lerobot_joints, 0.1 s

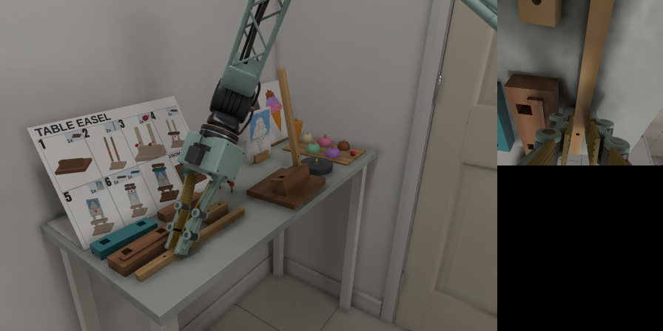R joints 6 46 105 52 47 41, 792 116 32, -1 58 -82, -100 -1 0, 17. Torso joints 56. Camera 254 526 486, 59 -71 -39, -78 -63 -2
{"j1.pos": 5.9, "j2.pos": 46.5, "j3.pos": 104.6, "j4.pos": 51.6, "j5.pos": 46.9, "j6.pos": 41.3, "grip.pos": 10, "t1.pos": 55.6}

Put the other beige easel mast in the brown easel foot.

{"j1.pos": 5.9, "j2.pos": 46.3, "j3.pos": 104.6, "j4.pos": 51.4, "j5.pos": 47.0, "j6.pos": 41.5, "grip.pos": 0, "t1.pos": 55.6}
